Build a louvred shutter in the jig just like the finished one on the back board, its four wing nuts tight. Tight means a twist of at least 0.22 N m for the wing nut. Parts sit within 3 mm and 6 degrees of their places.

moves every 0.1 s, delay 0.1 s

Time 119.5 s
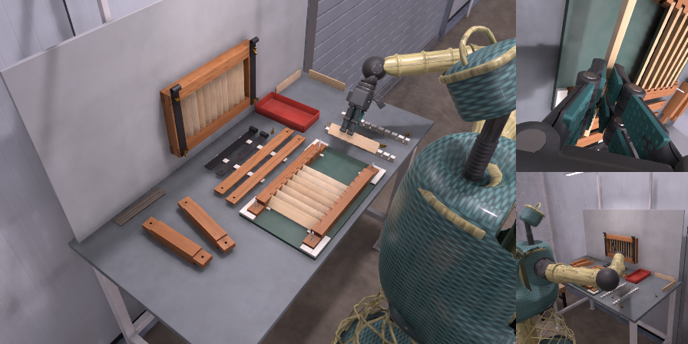C544 R575756566464580451451439437005e716694593

R465504462492500507500
R473513469494500506500
R481522477496500505500
R487523485
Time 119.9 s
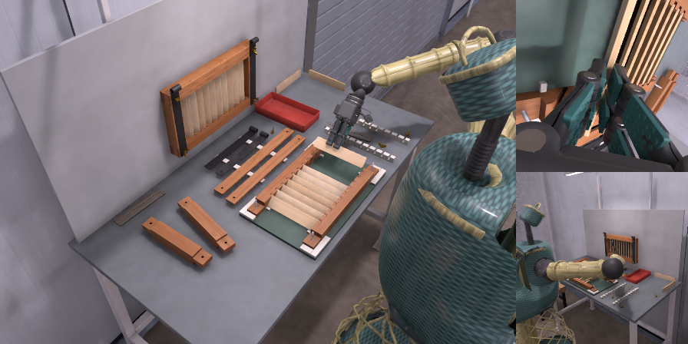C544 R563761553458572445457430442005e703688598

R492518489
R496510493
hold
hold
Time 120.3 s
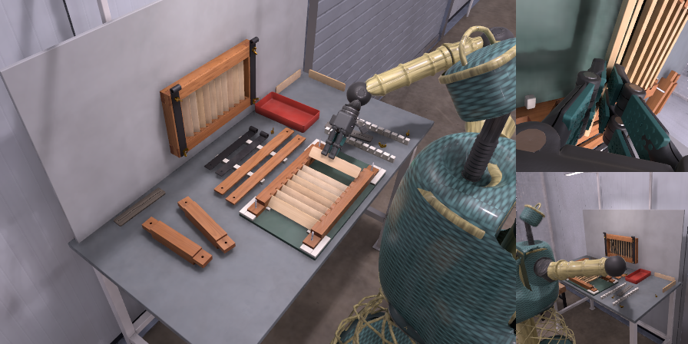C544 R561766550457571444458430443005e699687599

hold
hold
hold
R500500500
R500501501
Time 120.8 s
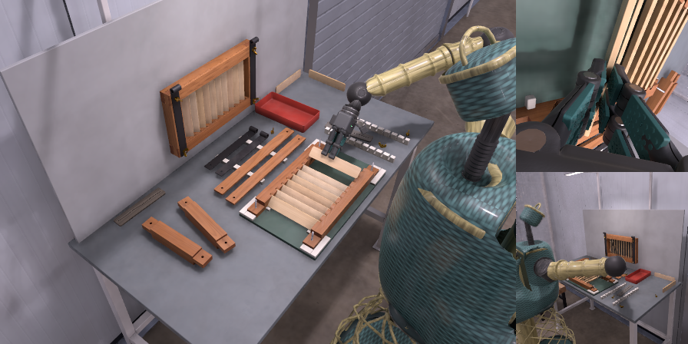C544 R561766550457571444458430443005e699687599

hold
hold
hold
R498502497499500500500e499505502
R497505494e497505503
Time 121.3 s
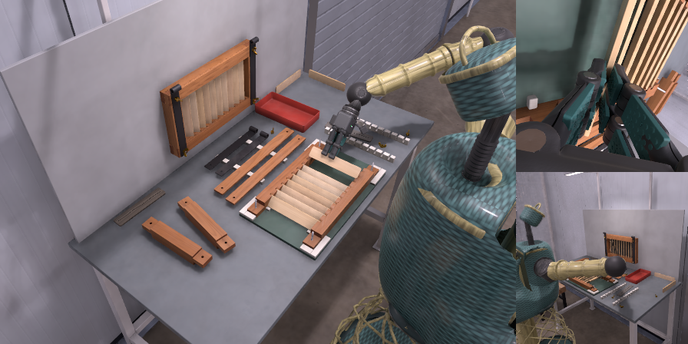C544 R561767550457571444458430443005e698688600

R496506494e492499502
R496506494
R495507493
R494508492
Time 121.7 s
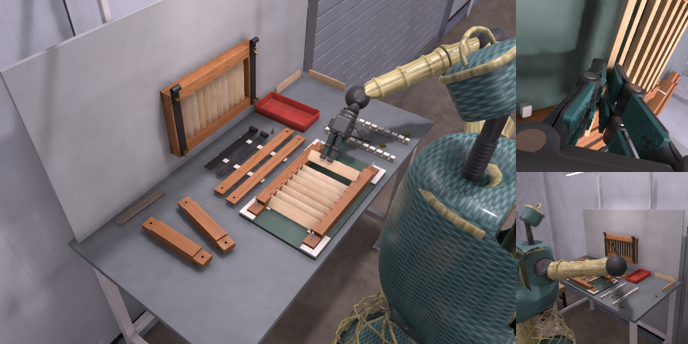C544 R559770547457571444458429444005e695687601

R494510492
R494510492
R494509492
R495508493
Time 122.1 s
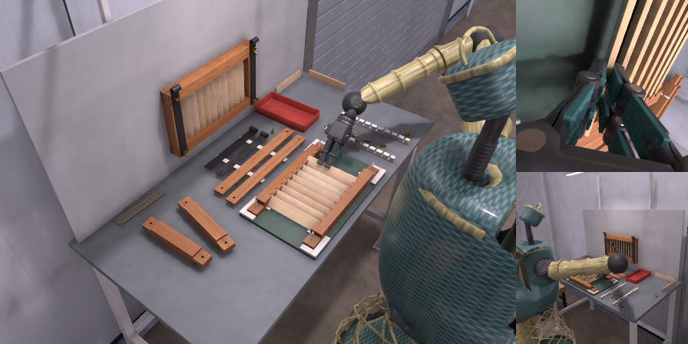C544 R557774544457571443458429444005e688686602

R497506495
hold
R500500500500500500500
hold
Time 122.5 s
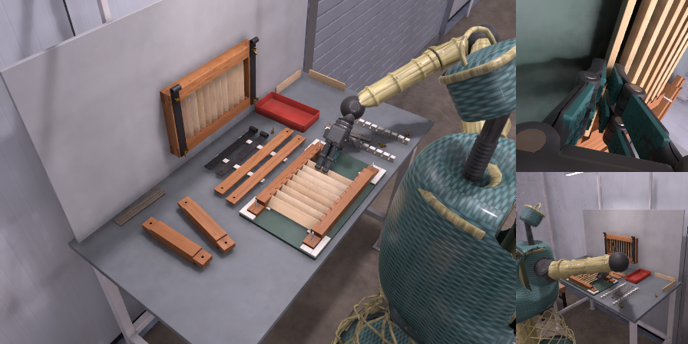C544 R556776542457570443458429444005e687686603

R500500500500500500510
R500500499500500500508
hold
hold
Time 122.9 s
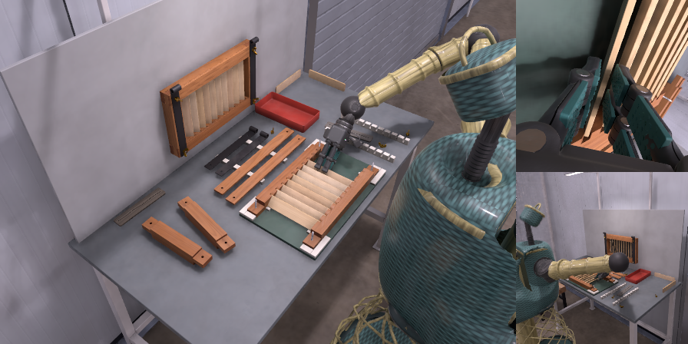C544 R556776542457570443458429444014e687686603

hold
hold
R505492506
R509481512500500500506
R508468511e522500492
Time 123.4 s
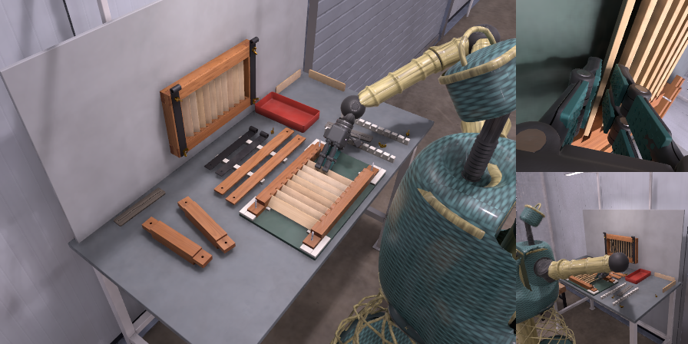C544 R557773544457570443458429444014e692686602

R504460510501500499500e519497493
R502466521503500498500e514492493
R502476536504500496500e509492495
R503488547505500495500
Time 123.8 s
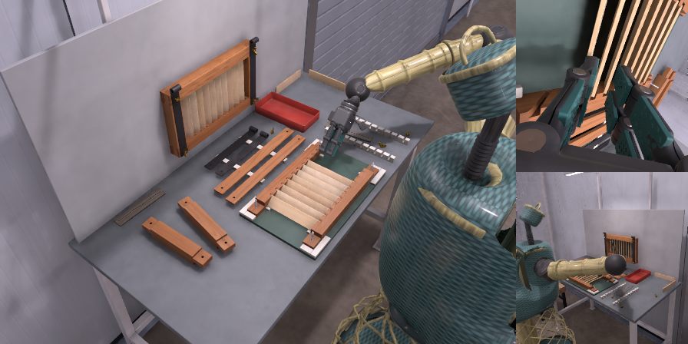C544 R559759553458573446456431442020e699684599

R503497552506500495500
R503501553506500495500
R503502551506500494500
R503502552507500494500e490495502
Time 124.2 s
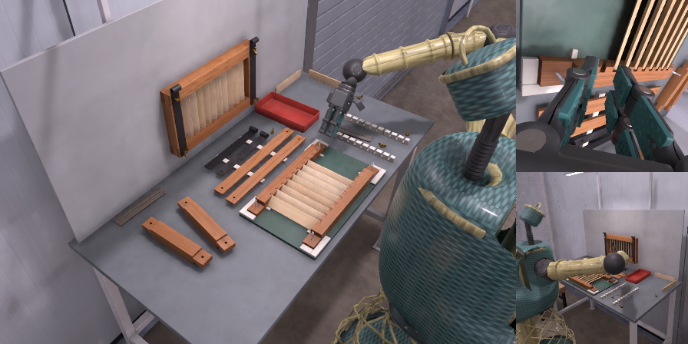C544 R561757576463580452452439437020e699682598

R502502553507501495500
R503502553507501495500
R503501552507500494500
R503501552507500494500
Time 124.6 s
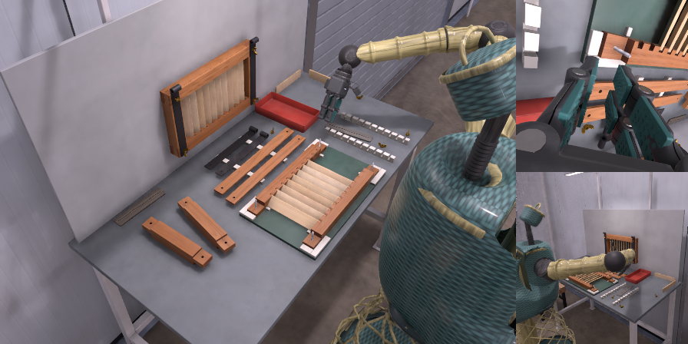C544 R562758599469586460447449432020e694679599

R503502553507501495500e484493503
R503502553507501495500e482495504
R503502553507501495500e479493504
R502501553507500494500e477493504
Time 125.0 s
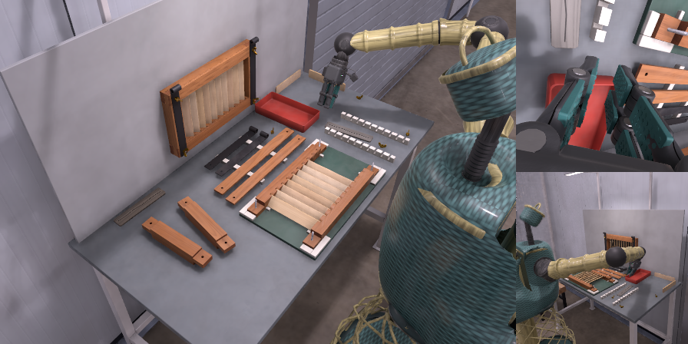C544 R564758623476592468443460428020e687676600

R503501552507500494500
R503501553508501495500
R503502554508501495500
R503501553507500495500
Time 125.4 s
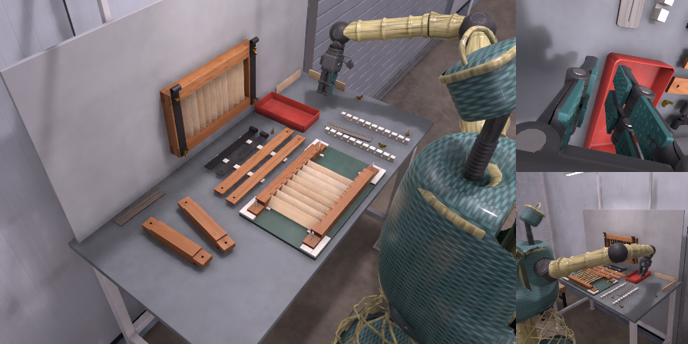C544 R565759646483596477440471425020e676674602

R503501553507500494500e471500504
R503501552508501495500e471503505
R503502552508501495500e468503504
R503501552508500495500e465504504
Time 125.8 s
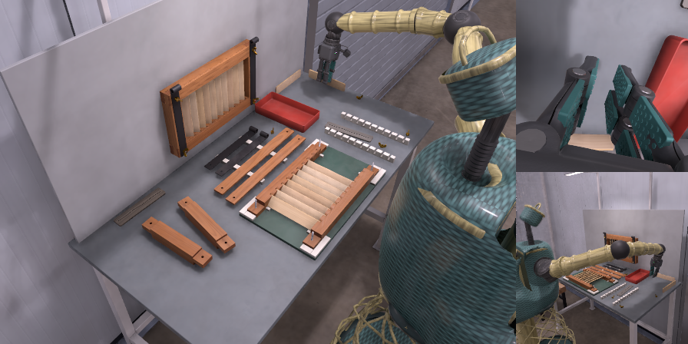C544 R567759670490599486438483424020e662675604

R502501552507500495500e462508504
R502501549507501495500e462512504
R502502544507501495500e465514503
R502502534506500496500
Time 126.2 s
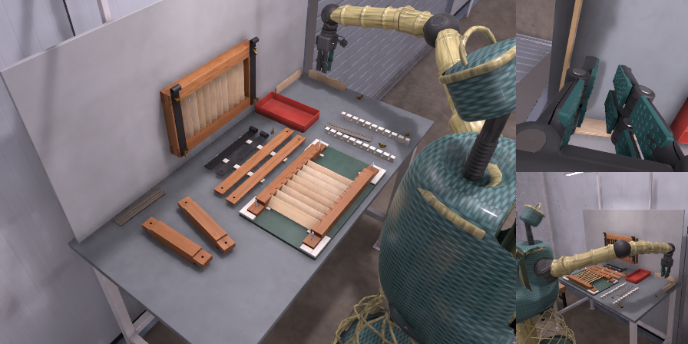C544 R568760692497600495436494423020e646680606

R500502523505500498500
R500501512503500499500
hold
hold
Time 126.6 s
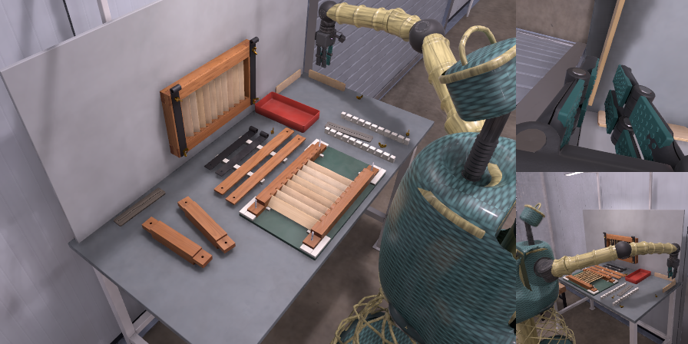C544 R569761701500600499436499423020e640683606

R499499499
hold
hold
R499510499
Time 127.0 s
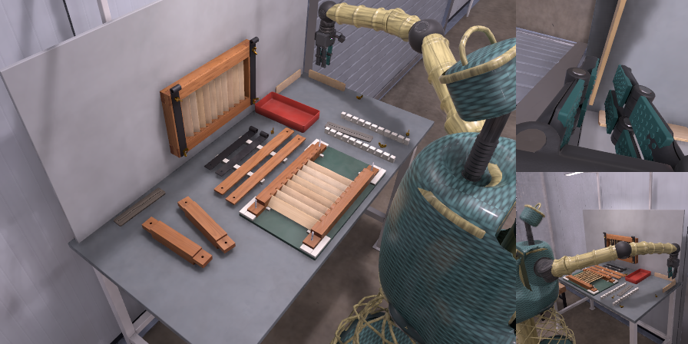C544 R569761701500600500436500423020e641683606

R499521499501500499500
R499528499
R500528499
R501524499
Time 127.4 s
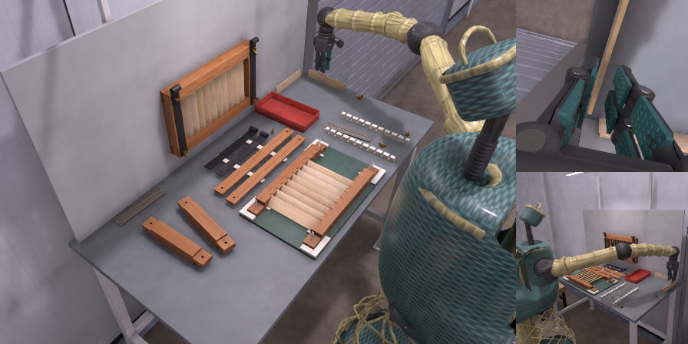C544 R568771701501600500436501423020e639687607

R500517499
R499509499
hold
hold
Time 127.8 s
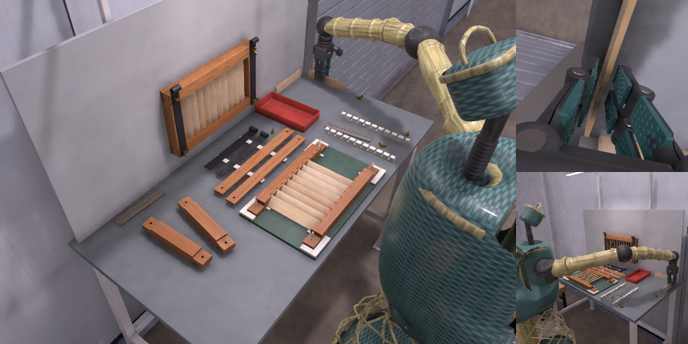C544 R568777701501600500436501423020e639689607

R500498499500500500480
hold
hold
hold
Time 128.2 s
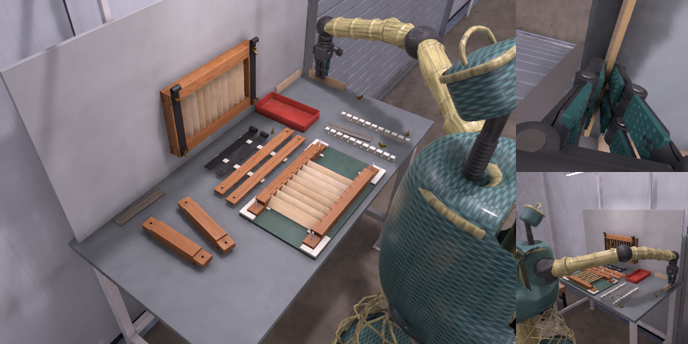C544 R568777701501600500436501423005e639689607

hold
hold
R500487499
R500473499e505490498
R500458496e507484498
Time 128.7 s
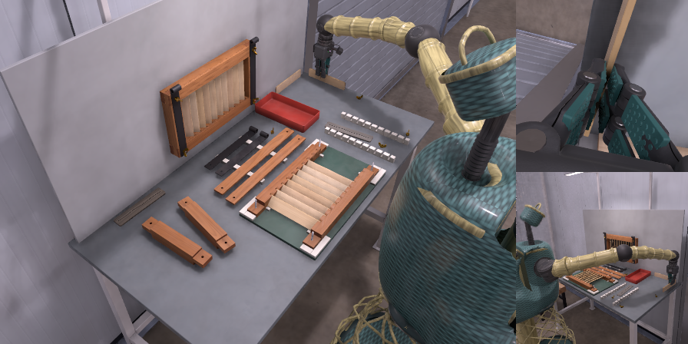C544 R568772701500600500436501423005e640687607

R500453491499500501500
R499460476497500503500
R499474459494499504500
R499487449493499505500
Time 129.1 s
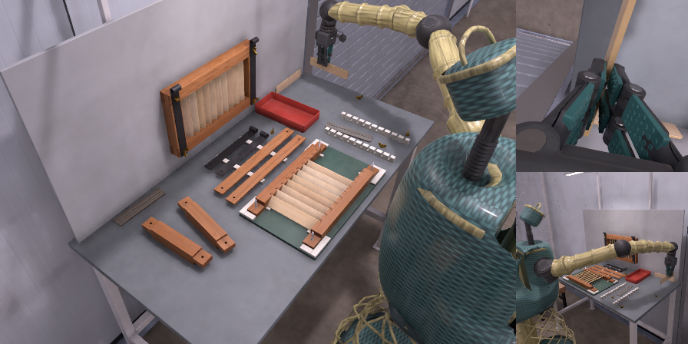C544 R568755691497600497437496423005e650676605

R499497445492499505500e542491496
R499501443491499505500e541497496
R499501443491499505500e538499496
R499501443492500506500e536501496
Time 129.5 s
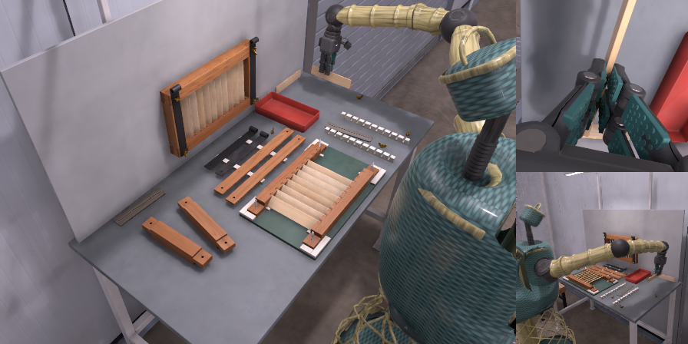C544 R568755666489598486438483423005e669672603

R498500443492500506500e534504496
R499501443491499506500
R499501443491499506500
R499501444492499505500
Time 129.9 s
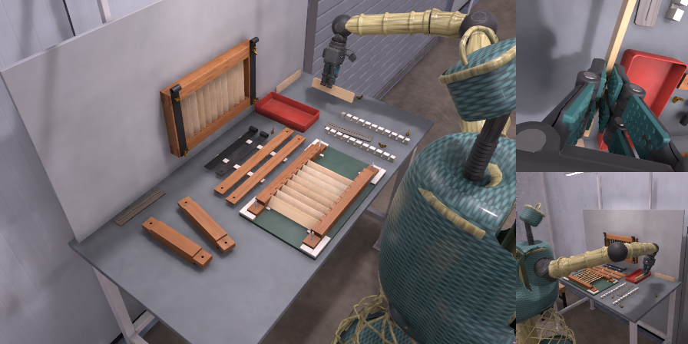C544 R568755642481595475441469426005e683674601

R499501443492499505500e527511496
R499501443492499506500e528515496
R499501444492500506500e525514496
R499501444492500506500e522514496
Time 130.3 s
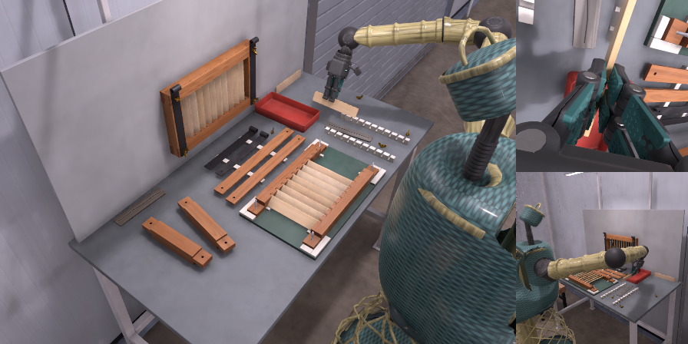C544 R568756617474590466444457429005e695679599

R498501443492499506500e521514496
R499500444492499506500e520514496
R499500444492499506500e519514496
R499501444492499506500e516515497
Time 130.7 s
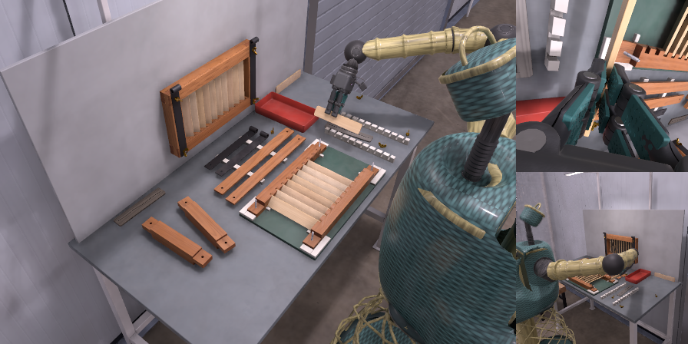C544 R568756592466583456449445434005e704685597

R499501443492499506500
R499501443492500506500
R499503446492500506500
R499513454493499505500
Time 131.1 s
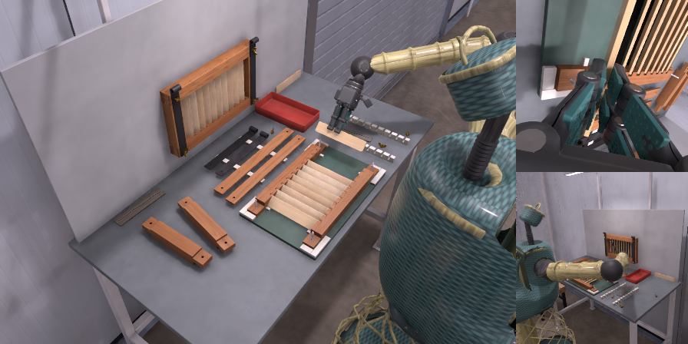C544 R568756568460575447455434440005e709690596

R498522465495499503500
R496524478497500502500
R494520486
R496511493
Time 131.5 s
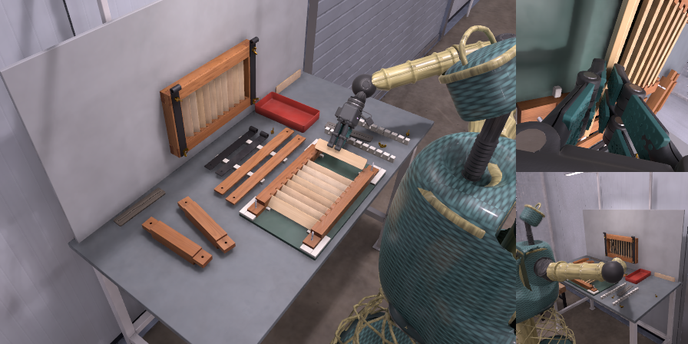C544 R566766557458571443458429443005e706691597

R498504498
hold
hold
R498502497
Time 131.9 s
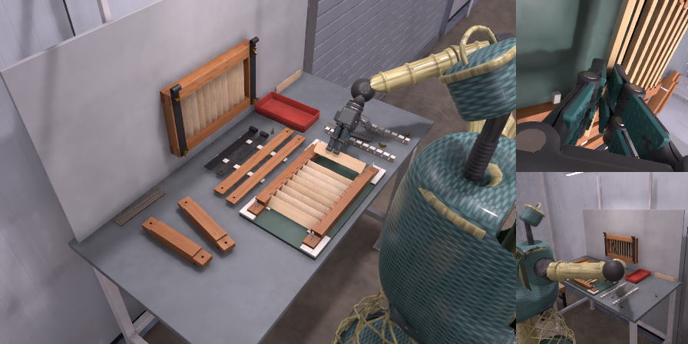C544 R566767556458571443458429443005e705691597

R497505495
R496506494e495503503
R495507494e494501503
R495508494
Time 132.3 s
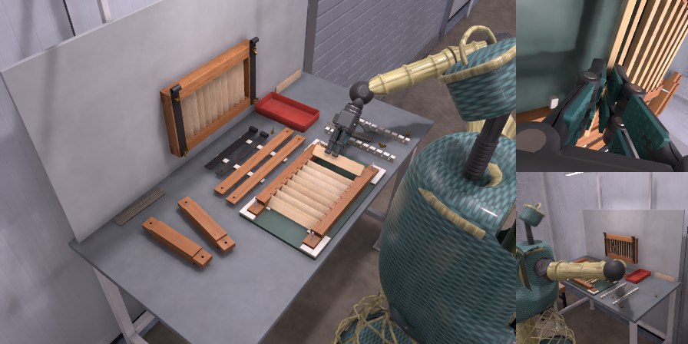C544 R564769554458571443458429443005e702691599

R494508493
R494509492
R494510491
R494509492
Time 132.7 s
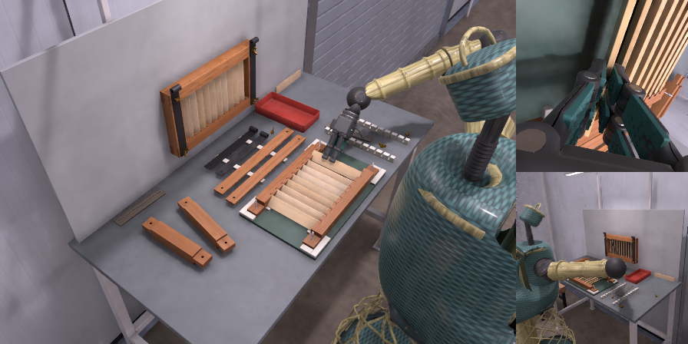C544 R562774551458571443458429443005e697689600

R495508493
R497505495
hold
hold
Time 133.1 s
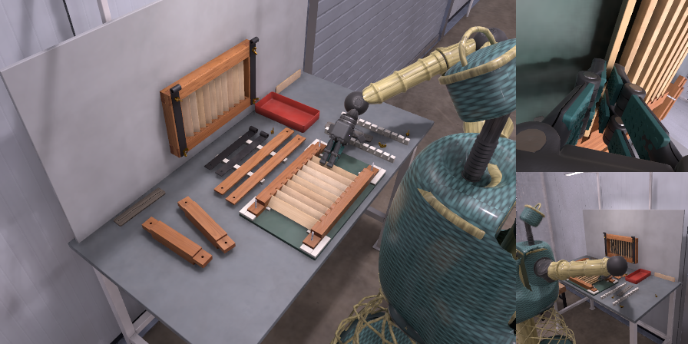C544 R560776549458571443458429443005e694688601

R500500500500500500510
R500500500500500500508
hold
hold
hold
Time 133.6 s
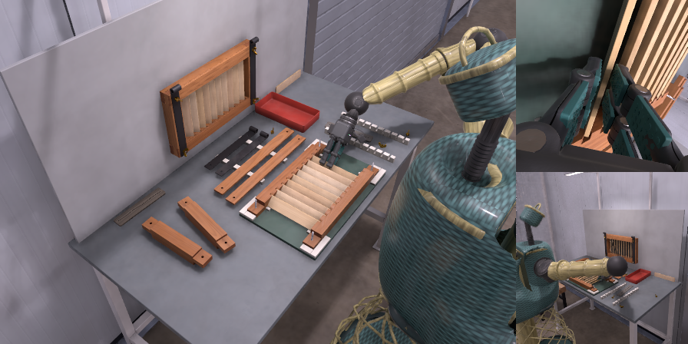C544 R560776549458570443458429444014e694689601

hold
R504492506
R508482511
R508469510
R505461509501501499500e519497492
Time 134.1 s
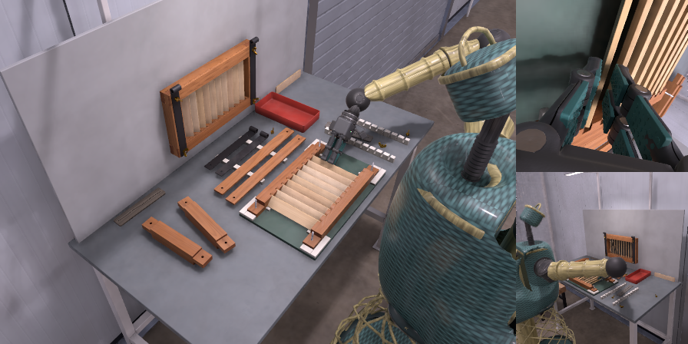C544 R563770552457570443458429444014e701689599

R501464521501504496500
R498474536501508493500
R497487546501511491500
R497497550501512491500
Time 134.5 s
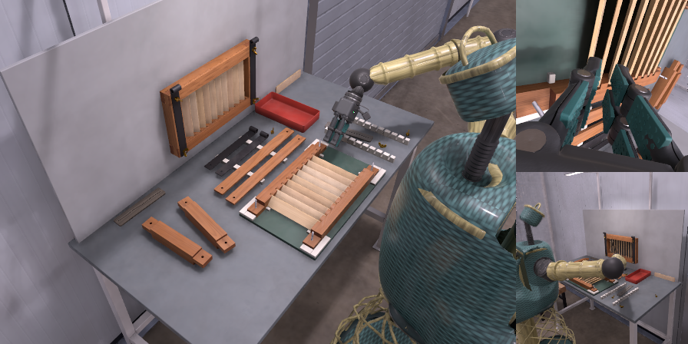C544 R563757564458574448448433447014e705685597

R498501552501512491500
R498501552501513491500e492490501
R498501552502514491500e490490501
R498501553502514491500e488487501
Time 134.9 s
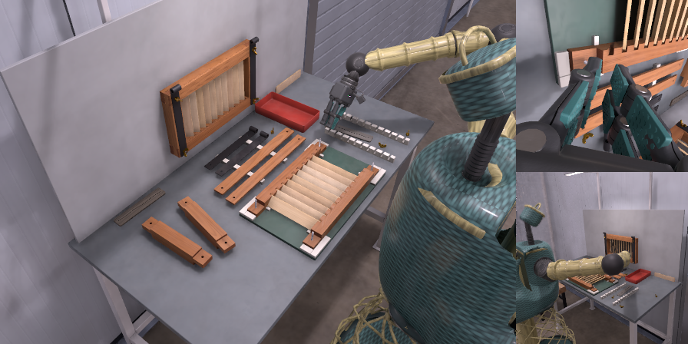C544 R562757587459580457430442458014e702681597

R498501552502514492500e485488502
R497500553503514492500e484486502
R498501552503514493500
R498501552503514493500
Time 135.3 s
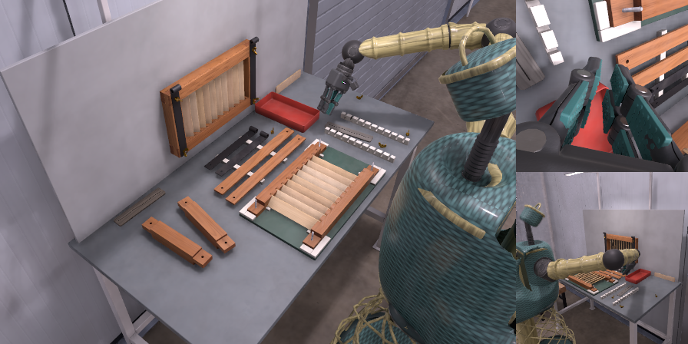C544 R561757611461586468417452473014e695676598

R498501552503515493500
R497501552503515494500e479489503
R497500552503515495500e479492503
R498500553503516495500e477491503
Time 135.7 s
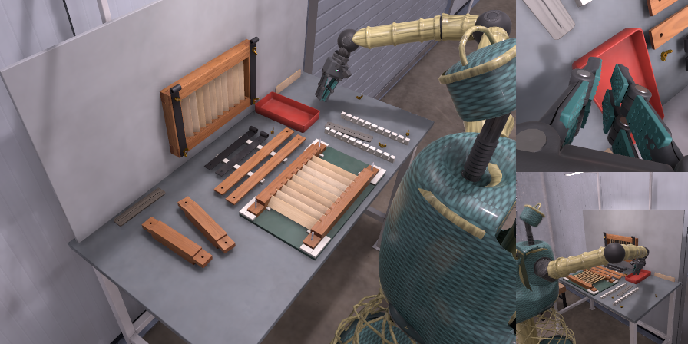C544 R561757634463590478409461491014e686671599

R498500553503516495500
R498501552504515496500
R498501553504515497500
R498501553503516497500e472499504
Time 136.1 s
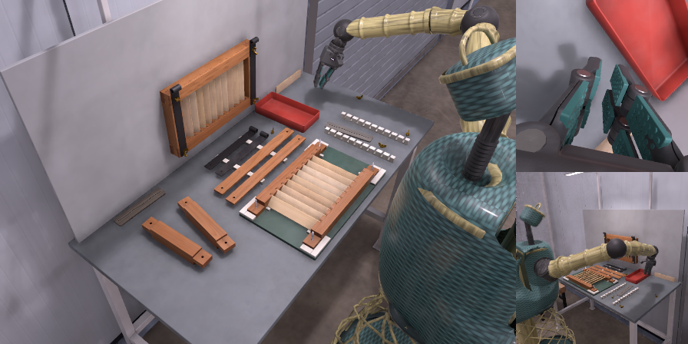C544 R560757658465593490406466511014e675668600

R497500553504516497500e471501505
R497501552504516498500
R497500551504516498500
R498500552504516499500
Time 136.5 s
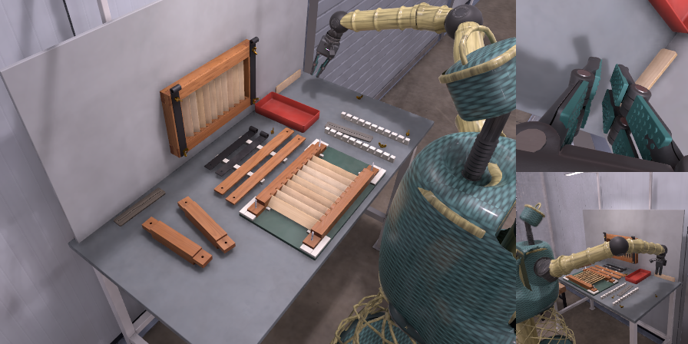C544 R559758681468595501411469532014e661669602

R497500552505515499500
R498502552505516499500
R498507547504514500500e468522506
R498514539504512501500
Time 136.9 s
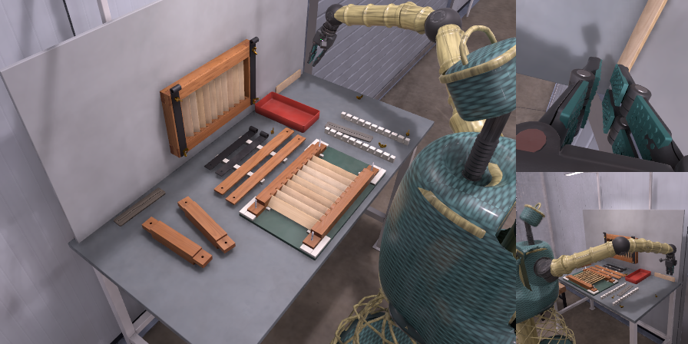C544 R558758704471595513420468550014e646676605

R499519525503508501500
R498518511502504500500
R499510503
R499503499
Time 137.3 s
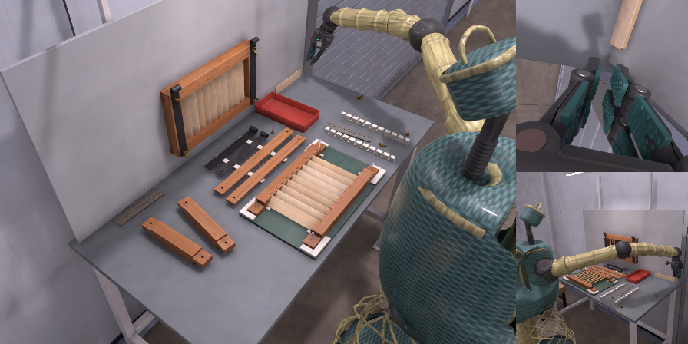C544 R558766714472594518425467557014e640683606

hold
hold
R496510501501500500486
R493521504
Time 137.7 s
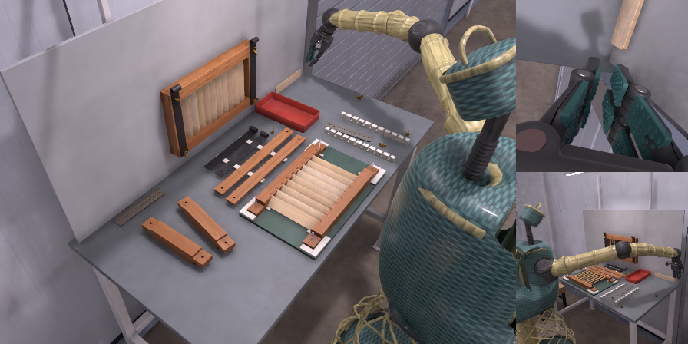C544 R557766714472594519425466557014e639684606

R490528505
R490529505
R492524503
R493517500
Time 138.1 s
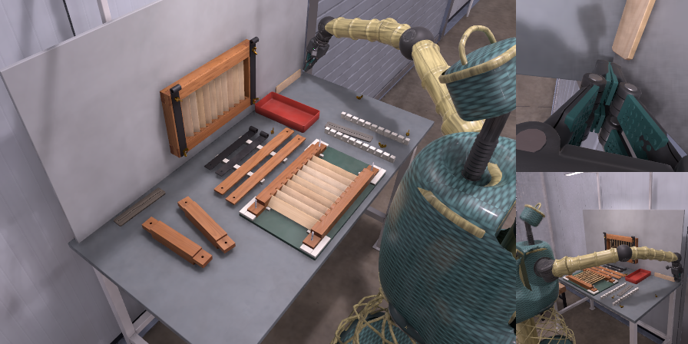C544 R553779716472594519425466557000e632693607

R494509496
R496502493501501500500
R498498491500502500500
R499498490500502500500
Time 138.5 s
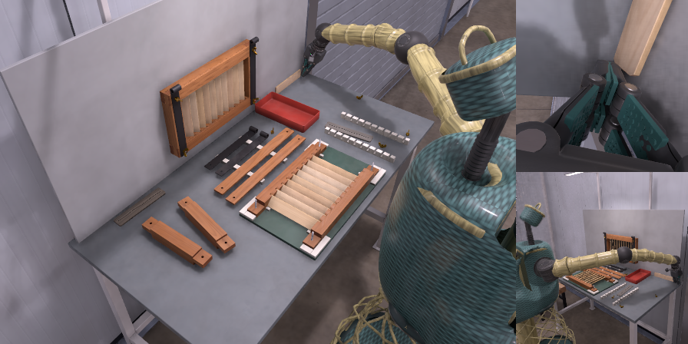C544 R551783714472594520426466558000e632692607

R499499490500502500500e508492500
R499499491500502500500e507493500
R498499491500502500500e504492499
R497499491500502500500e503491498
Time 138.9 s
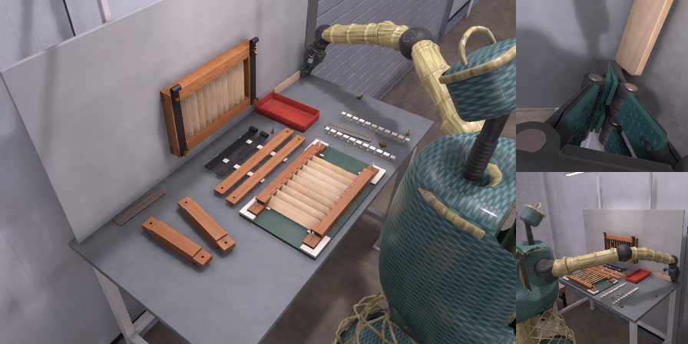C544 R551783710472594521428466560000e635688607

R497498490500502500500e503491499
R498499491500502500500
R500499493500502500500
R500497495
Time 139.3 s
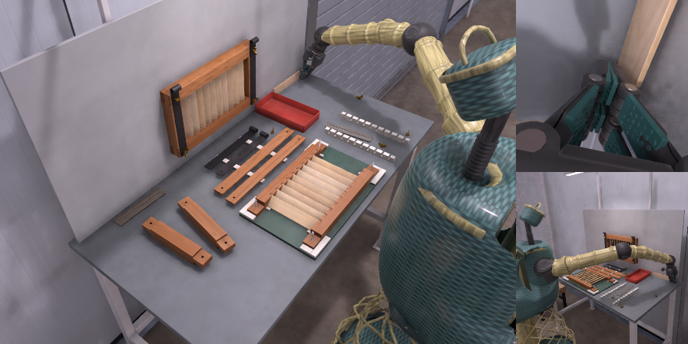C544 R550783707473594522430465562000e636685606

R500488499500501500500
R499480501500501500512
R495476499499500499500
R491476495499500497500
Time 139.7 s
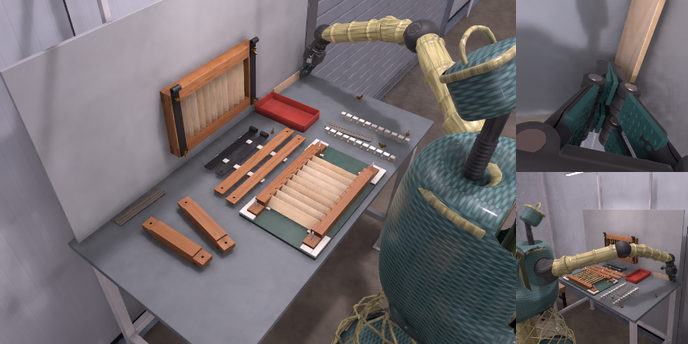C544 R550777706473594522431466563008e636681605

R487483491499500496500
R486491490498500496500
R491496493
hold
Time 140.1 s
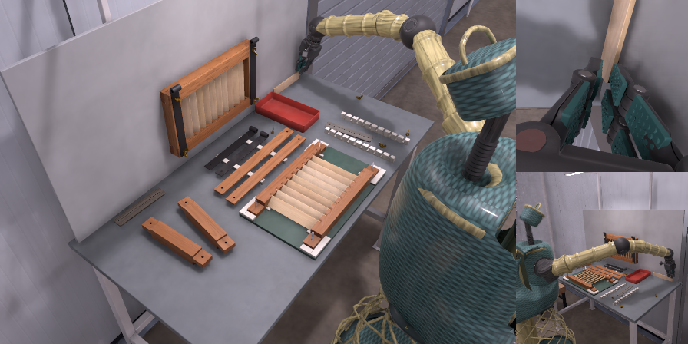C544 R545771703478596520429471564012e630678603

hold
hold
hold
hold
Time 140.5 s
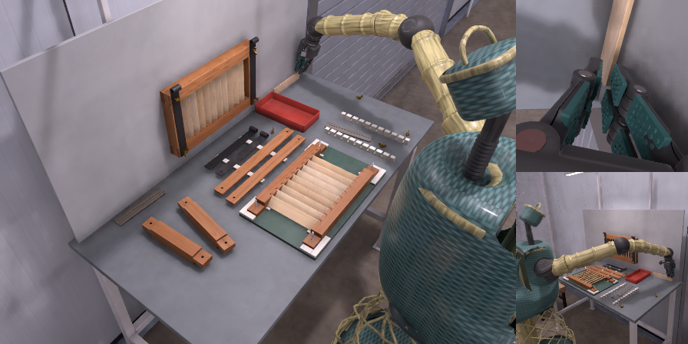C544 R545771703478596519429471564012e630678603

R499500498503500503504
R497501495506499506500e520493501
R496501493508498509500e527491501
R495502491509498512500
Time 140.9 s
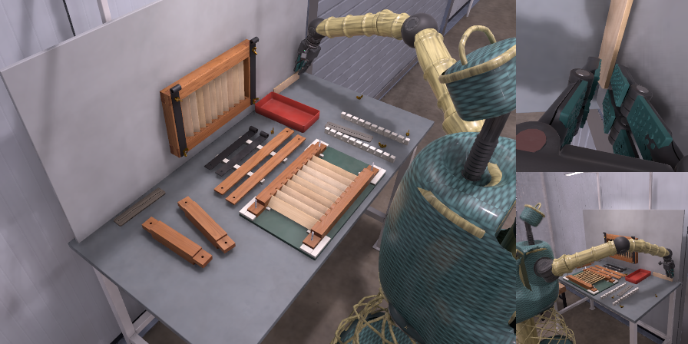C544 R544771702472593525430463561016e637675603

R494503490510498513500
R494502490511498513500
R495502490512498514500
R494502490512498514500
